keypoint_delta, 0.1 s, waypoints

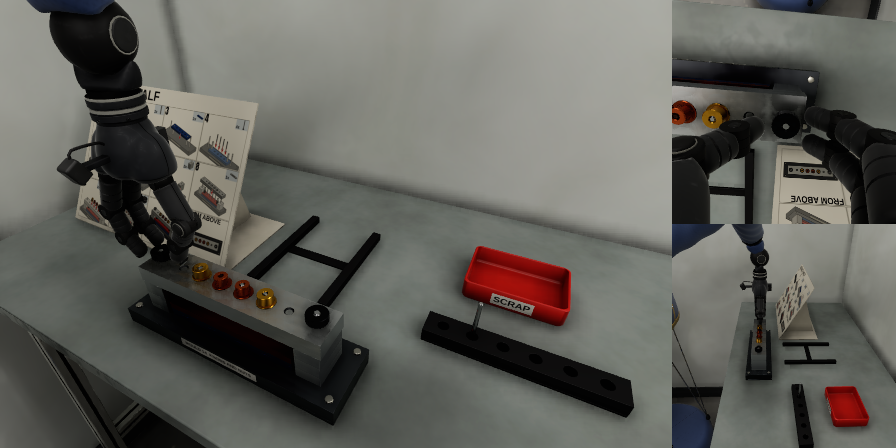R -247 308 433, 0 100 0, -89 0 45, 38, tips 0 -31 177, 15 29 178, -15 30 178. Base. Camera 435, 0 54 84, 100 1 0

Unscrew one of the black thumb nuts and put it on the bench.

R500500499487500478513500523t500500500i500500500m500499499 B500500500
